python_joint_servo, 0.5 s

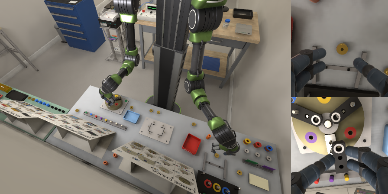R joints -12 1 108 -42 -108 -98, 460 -208 959, 0 1 -100, -11 99 1, 15, tips 0 -15 144, 12 17 146, -12 18 146. L joints 40 11 91 -34 -81 -122, 412 582 932, 0 0 -100, -17 99 0, 42, tips 0 30 146, 12 -29 147, -12 -29 147. Torso joints 741. Base. Camera 798 337 1808, -48 -32 -81, -50 86 -4
right.servo_j([-0.216, 0.010, 1.889, -0.731, -1.883, -1.703])
right.gripper.move(0.015)
right.move_thumb(0.000, -0.015, 0.144)
right.move_index(0.012, 0.017, 0.146)
right.move_middle(-0.012, 0.018, 0.146)
left.servo_j([0.707, 0.185, 1.596, -0.589, -1.408, -2.124])
left.gripper.move(0.042)
left.move_thumb(0.000, 0.030, 0.146)
left.move_index(0.012, -0.029, 0.147)
left.move_middle(-0.012, -0.029, 0.147)
torso.move(0.741)
base.move(0.000, 0.000, 0.000)

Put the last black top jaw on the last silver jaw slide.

right.servo_j([-0.176, -0.027, 1.914, -0.727, -1.849, -1.726])
right.gripper.move(0.000)
right.move_thumb(0.000, -0.007, 0.140)
right.move_index(0.012, 0.008, 0.143)
right.move_middle(-0.012, 0.011, 0.144)
left.move_index(0.012, -0.029, 0.146)
